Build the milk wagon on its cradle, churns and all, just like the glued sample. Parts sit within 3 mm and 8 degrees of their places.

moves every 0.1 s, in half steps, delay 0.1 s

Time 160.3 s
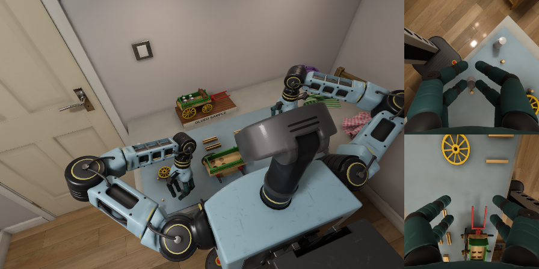C548 R575658407498600500532501405064t519460631i519541631m481540631r481460631e639612367 L462684347480592467411497546010t519513631i519487631m481486631r481514631e420607321

L546464550500568500500r500495498e558470560
L539470539500586500500m500505499
L536474536502592501500r500495499
L534474535502592501500m500506499
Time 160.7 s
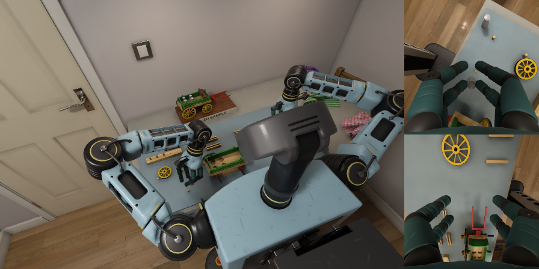C548 R576658407497600500532501405064t519460631i519541631m481540631r481460631e639612367 L471678357468592477437497577010t519513631i519487631m481486631r481514631e430602330

L533476534500592500500
L533476534500594500500r500494498
L533476534501594498500m500506498
L533476534503594499500
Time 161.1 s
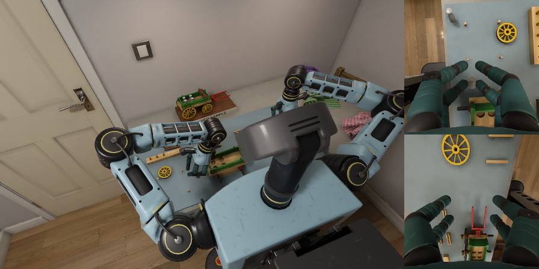C548 R576658407497600500532501405064t519460631i519541631m481540631r481460631e639612367 L480674364461592498488497599010t519513631i519487631m481486632r481514632e435600334

L532474536503592499500e505486498
L532474536502592501500r500493498e500486494
L533476539502590501500m500506497e496490492
L544476549502570501500
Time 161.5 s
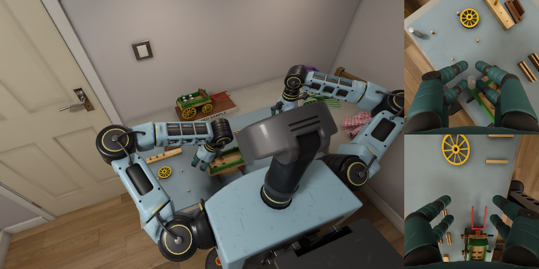C548 R576658407497600500532501405064t519460631i519541631m481540631r481460631e639612367 L487670370465592517537497593010t519513631i519487631m481486632r481514631e436598333

L554478559503544499500
L547494554501522498500r500493497
L533516539501508498500
L517536519m500507497
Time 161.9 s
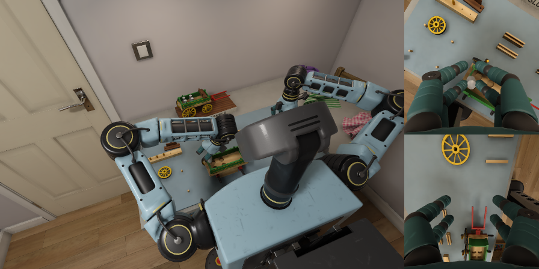C548 R576658407497600500532501405064t519460631i519541631m481540631r481460631e639612367 L496666378472592528565497576010t519513631i519487631m481486631r481514631e440598336

L504544506r500493497
L501540498
L499534497m500507498
L499520497m500508498r500492498
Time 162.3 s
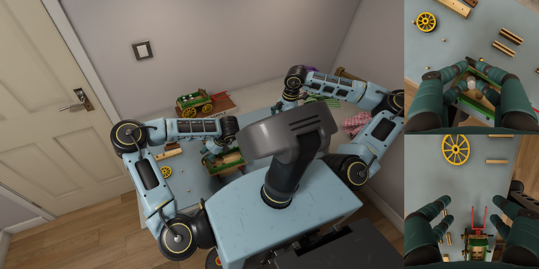C548 R576658407497600500532501405064t519460631i519541631m481540631r481460631e639612367 L498674381473592528565497576010t519513631i519487631m481486631r481514631e442601340

hold
hold
Lr500492497
L499500497
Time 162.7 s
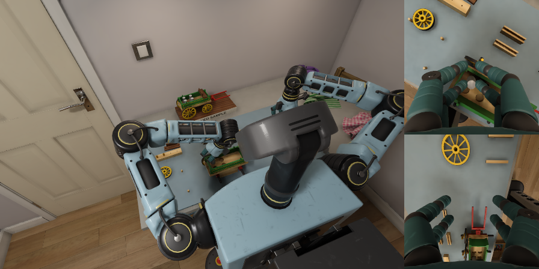C548 R576658407497600500532501405064t519460631i519541631m481540631r481460631e639612367 L498676381473592528565496576010t519513631i519487631m481486631r481514632e442602340

hold
L498502499
L496502499m500509497
L496504499501500498500
